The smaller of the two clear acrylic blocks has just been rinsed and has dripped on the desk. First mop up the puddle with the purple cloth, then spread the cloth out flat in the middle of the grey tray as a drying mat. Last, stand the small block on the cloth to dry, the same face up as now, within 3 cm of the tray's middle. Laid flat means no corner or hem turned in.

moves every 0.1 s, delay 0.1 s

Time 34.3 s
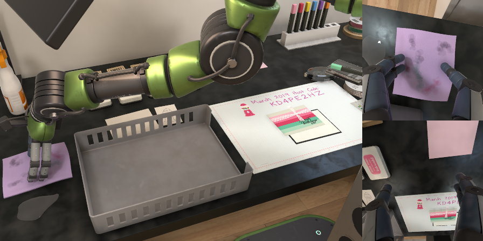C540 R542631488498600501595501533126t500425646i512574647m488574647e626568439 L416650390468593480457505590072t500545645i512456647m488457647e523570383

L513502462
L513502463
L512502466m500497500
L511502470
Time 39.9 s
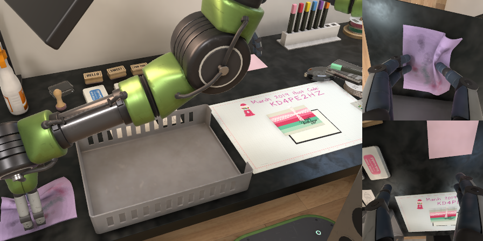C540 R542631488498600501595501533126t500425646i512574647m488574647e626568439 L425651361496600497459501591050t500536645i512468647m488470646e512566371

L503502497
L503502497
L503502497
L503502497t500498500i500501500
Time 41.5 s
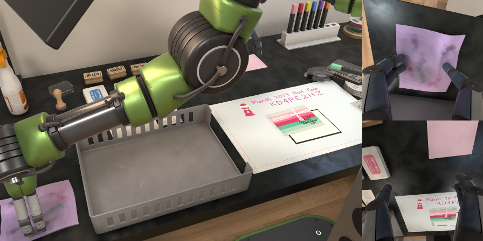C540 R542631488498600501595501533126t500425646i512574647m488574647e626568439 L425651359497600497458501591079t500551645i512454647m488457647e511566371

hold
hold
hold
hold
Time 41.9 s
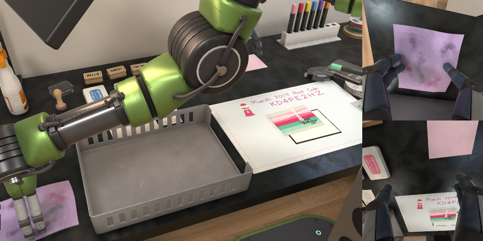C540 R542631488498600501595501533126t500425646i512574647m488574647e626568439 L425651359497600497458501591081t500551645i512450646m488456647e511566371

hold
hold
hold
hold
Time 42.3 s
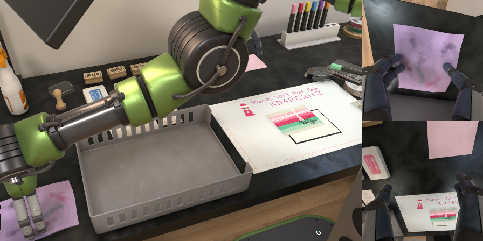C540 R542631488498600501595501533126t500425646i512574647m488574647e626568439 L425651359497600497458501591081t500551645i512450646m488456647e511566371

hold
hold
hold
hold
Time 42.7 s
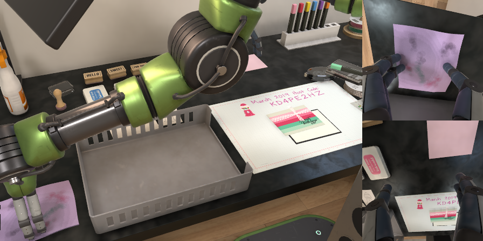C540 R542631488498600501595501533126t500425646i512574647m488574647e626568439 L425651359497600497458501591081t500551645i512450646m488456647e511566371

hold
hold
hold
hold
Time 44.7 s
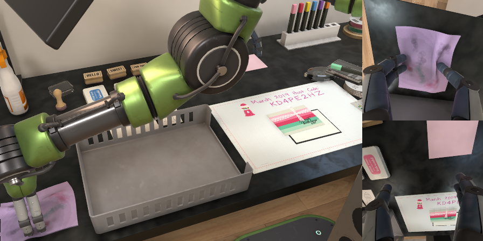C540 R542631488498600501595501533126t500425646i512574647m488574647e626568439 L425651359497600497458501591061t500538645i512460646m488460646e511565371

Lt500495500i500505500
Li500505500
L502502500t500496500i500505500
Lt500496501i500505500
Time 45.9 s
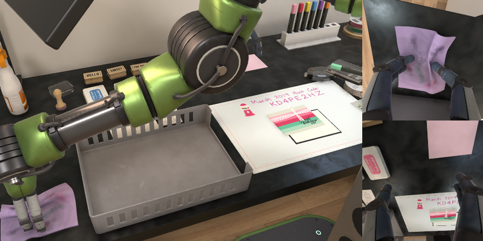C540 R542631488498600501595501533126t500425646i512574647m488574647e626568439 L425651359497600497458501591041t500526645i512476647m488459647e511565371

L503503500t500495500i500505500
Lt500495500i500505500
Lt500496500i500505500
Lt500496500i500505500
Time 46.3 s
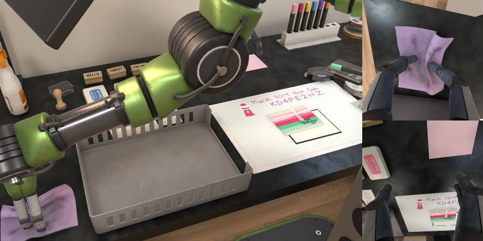C540 R542631488498600501595501533126t500425646i512574647m488574647e626568439 L425651359497600497459501591032t500520645i512483647m488459647e511566371

Lt500496500i500505500
Lt500496500i500505500
Lt500496500i500505500
Lt500496500i500505500
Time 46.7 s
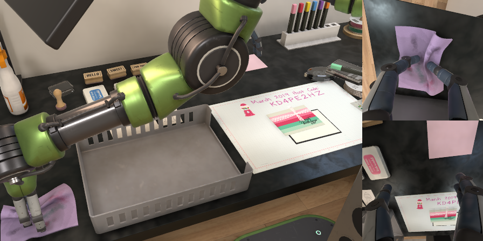C540 R542631488498600501595501533126t500425646i512574647m488574647e626568439 L425651359497600497459501591025t500516645i512488647m488459647e511566371

Lt500496500i500505500
Lt500496500i500505500
Lt500496500i500506500
Lt500496500i500506499
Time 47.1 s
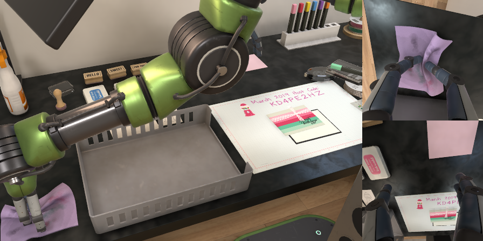C540 R542631488498600501595501533126t500425646i512574647m488574647e626568439 L425651359497600497459501591020t500513645i512492647m488460647e511566371

L502504500t500495500i500507499
L502504500t500495500i500502499m500499500
L502503500t500496499i500505498m500504500
Lt500486493i500513494m500513498
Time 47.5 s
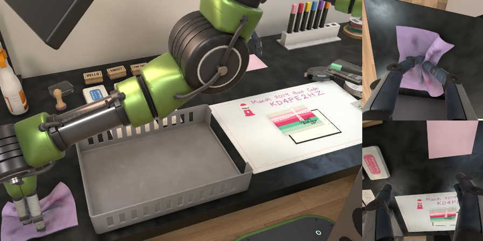C540 R542631488498600501595501533126t500425646i512574647m488574647e626568439 L425651359497600497458501591016t500510646i512493647m488460647e511565371

Lt500478487i500521490m500521496
Lt500476485i500522488m500522495
Li500523489m500515497
Lt500479488i500524489
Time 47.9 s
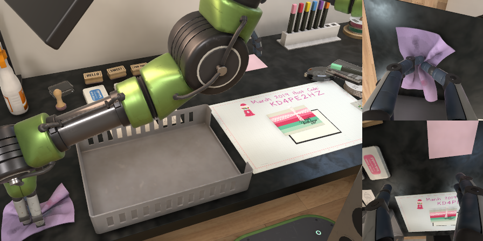C540 R542631488498600501595501533126t500425646i512574647m488574647e626568439 L425651359497600497458501591000t500504642i512495646m488481643e511566371

hold
L503503500t500480489i500525488
Lt500479488m500503499
hold
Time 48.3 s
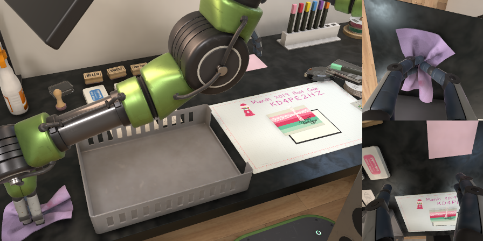C540 R542631488498600501595501533126t500425646i512574647m488574647e626568439 L425651359497600497458501591000t500503643i512494647m488483643e511566371

Lt500479488
Li500526487
hold
L501499499500500500500t500480489i500525488m500502500
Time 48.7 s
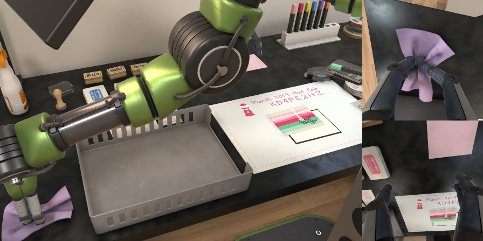C540 R542631488498600501595501533126t500425646i512574647m488574647e626568439 L425651359496600497459501591000t500503643i512494647m488483642e511566371

L501494500500500499500t500482490i500523489m500500501
L502488500t500484491i500522490m500499501
L503477501500500500500t500485492i500521490
L504465501499501503500t500486493i500521490m500498500
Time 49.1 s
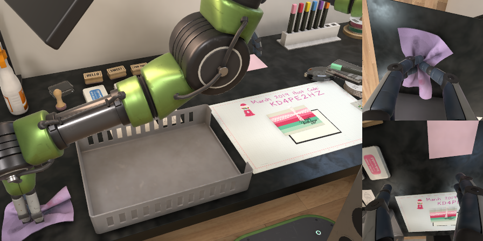C540 R542631488498600501595501533126t500425646i512574647m488574647e626568439 L425648359497600497458501591000t500502643i512493649m488483643e513566371

L506453502497500508500t500487494i500520491
L510447504494500512500m500498501
L519447509493500514500i500520491
L529453514493501514500
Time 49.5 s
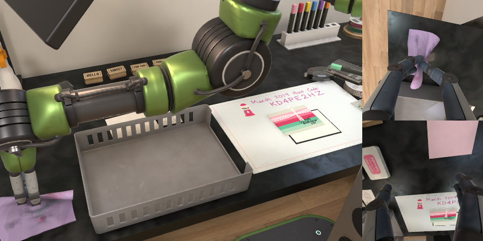C540 R542631488498600501595501533126t500425646i512574647m488574647e626568439 L428631361486599492458502591000t500501644i512493649m488480644e525570376

L541467520495502511500i500520491
L550481525497502507500
L556492528498502505500
L559497529499503504500
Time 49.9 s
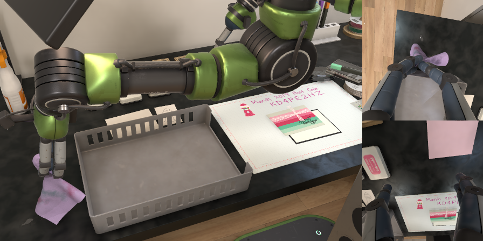C540 R542631488498600501595501533126t500425646i512574647m488574647e626568439 L443623368475596487460502592000t500499643i512492650m488480644e547572383

L560499528499503503500
L559499528499503503500t500490495
L559501528499502503500
L558504528499502503500m500501500
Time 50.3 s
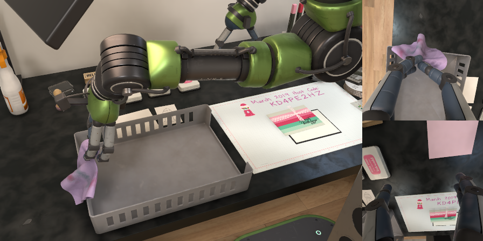C540 R542631488498600501595501533126t500425646i512574647m488574647e626568439 L462622378471595486463502593000t500498643i512492650m488480644e569569387

L557511528500502501500
L554518526501502498500
L547524523502502495500
L539527519503501493500t500490495
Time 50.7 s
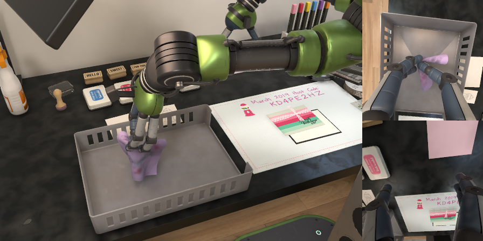C540 R542631488498600501595501533126t500425646i512574647m488574647e626568439 L479627387471595487465502594000t500498643i512492650m488481644e584564387

L529525514503500493500
L520520509503500494500
L511511504
hold
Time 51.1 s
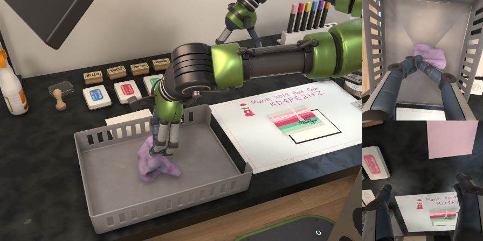C540 R542631488498600501595501533126t500425646i512574647m488574647e626568439 L489635392478597490466502594000t500498643i512492650m488481644e591561384

L502501500
hold
hold
hold
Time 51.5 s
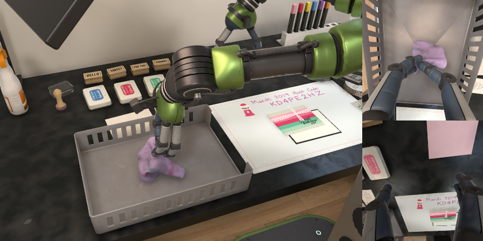C540 R542631488498600501595501533126t500425646i512574647m488574647e626568439 L489635392479597491466502594000t500498643i512492650m488481644e591561384

hold
hold
L500500499
hold
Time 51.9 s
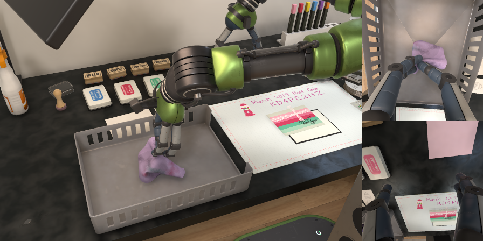C540 R542631488498600501595501533126t500425646i512574647m488574647e626568439 L489635392479597491466502594000t500498643i512492650m488481644e591561384

L500500499
hold
hold
L500492499499500502500
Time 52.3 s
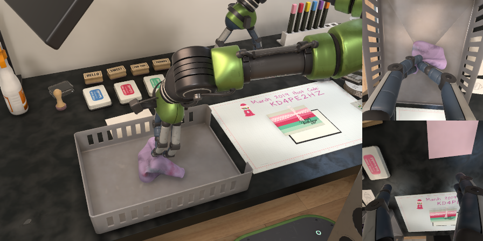C540 R542631488498600501595501533126t500425646i512574647m488574647e626568439 L489636392479597491466502594000t500498643i512492650m488481644e590561384

L499483498498500505500
L497469496497500509500
L495459494496500512500
L490452490494500515500
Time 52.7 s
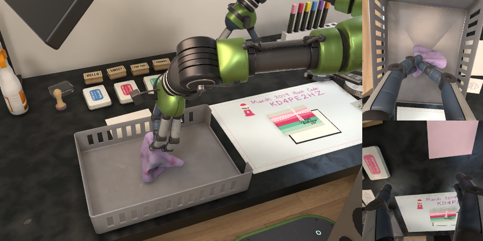C540 R542631488498600501595501533126t500425646i512574647m488574647e626568439 L487627391471595488466502594000t500498643i512492650m488481644e595558384

L482452485494499517500
L471461478494499515500
L460472471496500512500
L452484467496500509500
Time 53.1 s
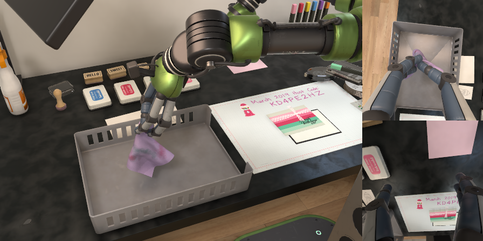C540 R542631488498600501595502533126t500425646i512574647m488574647e626568439 L479613385455587481465502594000t500498643i512492650m488481644e595558388

L448492464497500508500
L447496463497500507500
L448498462498500507500
L449499462498500507500
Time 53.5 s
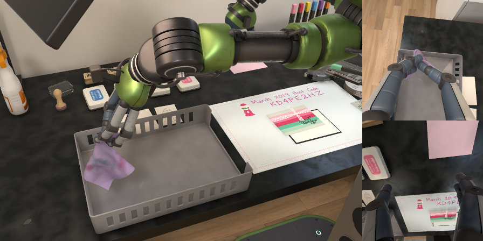C540 R542631488498600501595501533126t500425646i512574647m488574647e626568439 L460611372447582479465502594000t500498643i512492650m488481644e579566392

L450501462498500506500
L450504461
L451506460499500500500
L455508462
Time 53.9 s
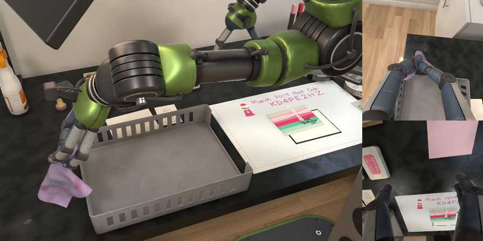C540 R542631488498600501595502533126t500425646i512574647m488574647e626568439 L443612359444579477465502594000t500498643i512492650m488481644e560571389

L461508465501500498500
L471506473
L480504480
L489501489
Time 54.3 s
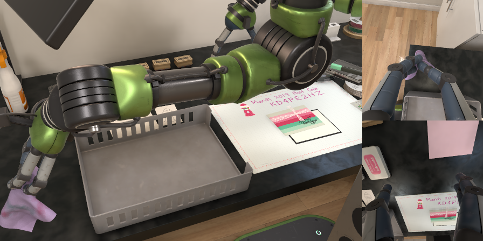C540 R542631488498600501595501533126t500425646i512574647m488574647e626568439 L431615349445581478465501594000t500498643i512492650m488481644e546572383

hold
hold
hold
hold
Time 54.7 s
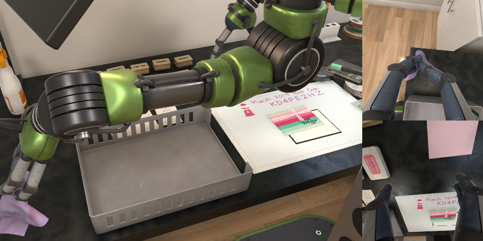C540 R542631488498600501595501533126t500425646i512574647m488574647e626568439 L430615348445581478465501594000t500498643i512492650m488481644e544572382

hold
hold
L502499500
hold
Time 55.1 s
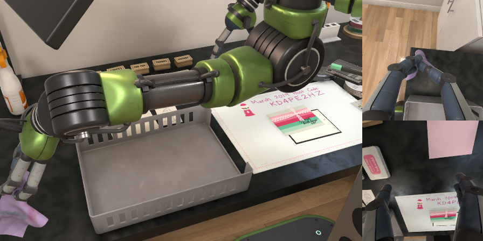C540 R542631488498600501595501533126t500425646i512574647m488574647e626568439 L430615348445581478465502594000t500498643i512492650m488481644e544572382

hold
hold
hold
hold
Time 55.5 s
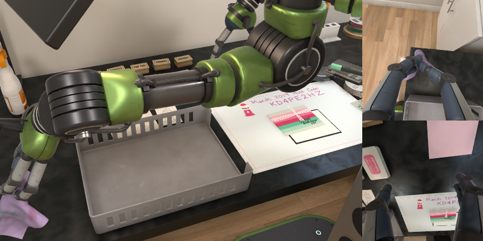C540 R542631488498600501595501533126t500425646i512574647m488574647e626568439 L430615348445581478465502594000t500498643i512492650m488481644e544572382

hold
hold
hold
hold
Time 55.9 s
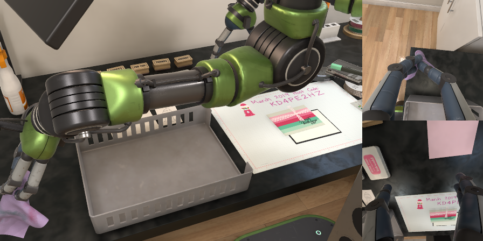C540 R542631488498600501595501533126t500425646i512574647m488574647e626568439 L430615348445581478465502594000t500498643i512492650m488481644e544572382

hold
hold
hold
L501506500500500499500
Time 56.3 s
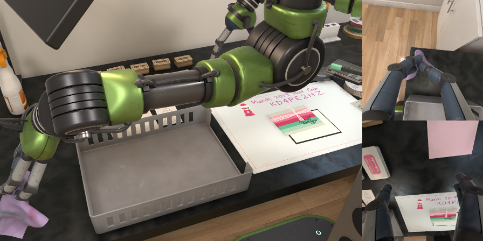C540 R542631488498600501595501533126t500425646i512574647m488574647e626568439 L430615348445581478465502594000t500498643i512492650m488481644e544572382

L499514502501500498500
L497524505501500496500
L495530508502500495500
L494531513502500495500
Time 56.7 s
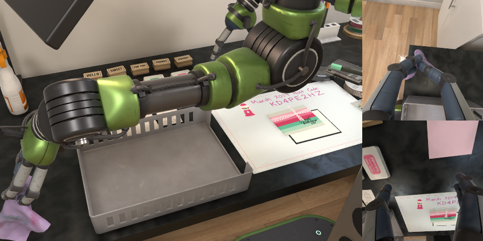C540 R542631488498600501595501533126t500425646i512574647m488574647e626568439 L429622350448583479465502594000t500498643i512492650m488481644e542572381

L493529516502500495500
L492527520502500495500
L491525521502500495500
L491524522502500495500
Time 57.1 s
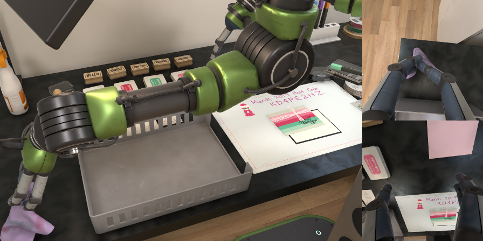C540 R542631488498600501595501533126t500425646i512574647m488574647e626568439 L426632356454587481465502594000t500498643i512492650m488481644e538572380

L491524522502500495500
L491525522502500496500
L491524521502500496500
L493521519502500496500
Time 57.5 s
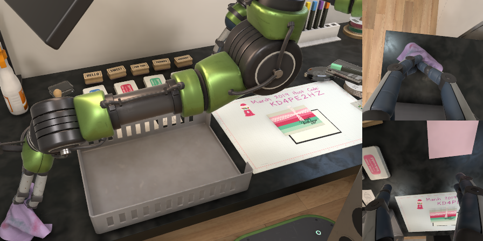C540 R542631488498600501595501533126t500425646i512574647m488574647e626568439 L423641364459589483465502594000t500498643i512492650m488481644e533572379

L495515514
L498509509501500498500
L499504505
L500500503
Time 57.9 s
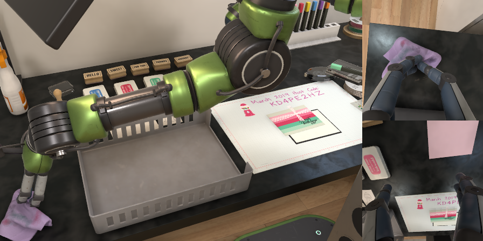C540 R542631488498600501595501533126t500425646i512574647m488574647e626568439 L421646368461591484465502594000t500498643i512492650m488481644e530571379

L500500502
L500499502
hold
L501499502
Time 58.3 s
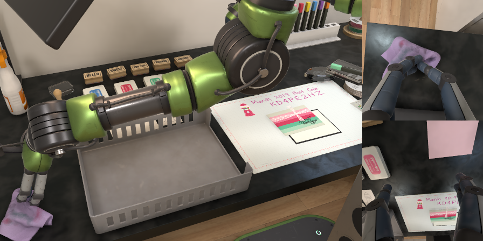C540 R542631488498600501595501533126t500425646i512574647m488574647e626568439 L421646368461591484465502594000t500498643i512492650m488481644e530571379

hold
L501500502
hold
L500499502
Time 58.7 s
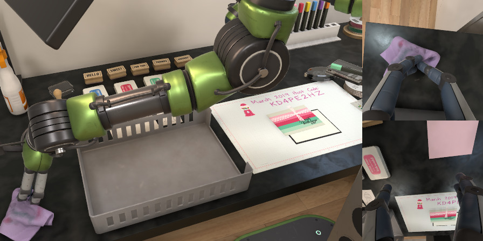C540 R542631488498600501595501533126t500425646i512574647m488574647e626568439 L421646369461591484465502594000t500498643i512492650m488481644e530571379

L500499502
L500499502
hold
L500499501
